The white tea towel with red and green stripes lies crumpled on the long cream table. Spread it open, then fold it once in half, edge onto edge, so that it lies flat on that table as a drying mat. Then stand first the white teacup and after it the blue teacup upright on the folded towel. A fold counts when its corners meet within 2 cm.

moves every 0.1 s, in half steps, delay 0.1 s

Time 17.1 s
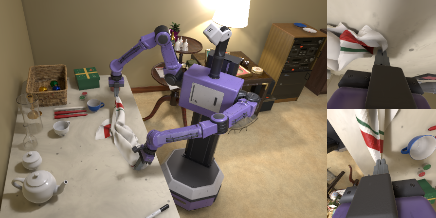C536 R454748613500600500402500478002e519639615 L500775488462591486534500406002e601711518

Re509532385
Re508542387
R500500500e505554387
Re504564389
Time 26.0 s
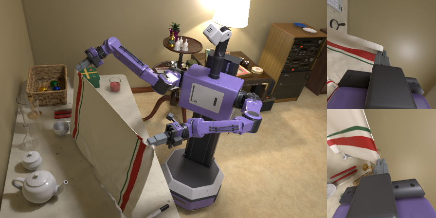C536 R413676561428549451455413480002e524683558 L513676435414503450500400493002e634690500

R584626572510486461500e516488501 L585620568523500474500
R584626572511486464500e513494499 L583620567522500476500
R587626572512486465500e504498500 L583620567521500478500
R587626572512488465500e500500500 L585620568518500478500
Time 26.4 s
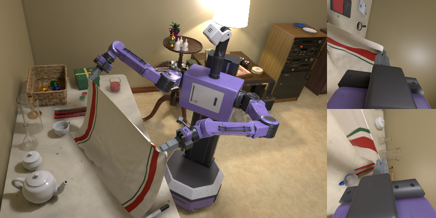C536 R427696572444564448440425471002e527681558 L527695446416522451486403482002e653692497

R587624572512488465500e493504500 L585620568518498478500e584526506
R587624572511488467500e483508501 L585620568518498478500e579526510
R587622572511486467500e476514501 L585620568521498478500e574526514
R587624572511486467500e468518501 L585620568521500478500
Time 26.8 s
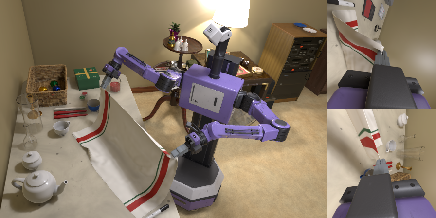C536 R441716583461576448431439462002e527681558 L541714458419536454475407472002e668696497

R589622573512488465500 L585620568519500477500
R589620573512488465500e460514508 L587618569518500478500
R589620573511488467500e453522511 L585618571518498478500
R590618571511486467500e449534510 L585618571518498478500
